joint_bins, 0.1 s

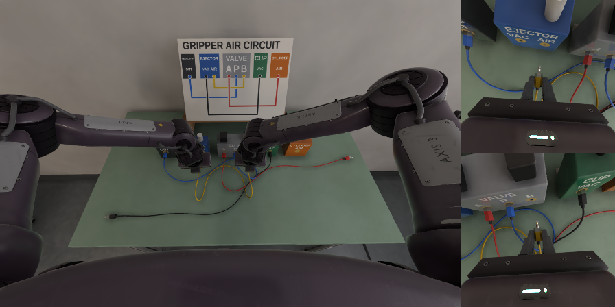R joints 91 16 -127 93 -50 -20 -10, 513 -73 63, 34 -2 -94, -7 -100 0, 15. L joints 85 31 -118 98 -53 -27 -22, 506 131 64, 34 3 -94, 8 -100 -1, 15. Torso joints 850. Base. Head 0 56. Camera 129 0 709, 56 0 -83, 0 -100 0

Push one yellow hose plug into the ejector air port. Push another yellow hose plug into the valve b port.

125 130 131 125 128 127 120 1 128 127 127 124 131 131 122 1 128 128 128 128 128 128
